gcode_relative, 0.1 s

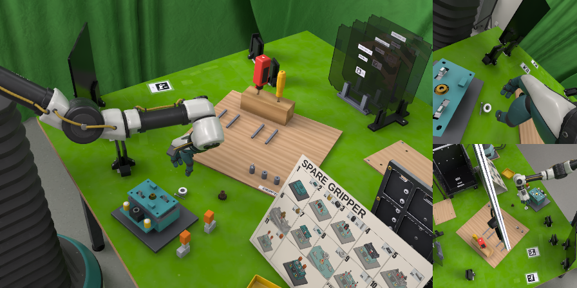R 481 -384 114, 0 0 -100, 4 100 0, 36, tips 15 21 124, 24 72 125, 6 72 125, -10 40 66, -22 39 60. Base. Camera -92 -1220 1088, 48 58 -66, 78 -62 3

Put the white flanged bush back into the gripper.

G91 G1 X0.0 Y0.0 Z0.0 A0.0 B0.0 C0.0 S36.7
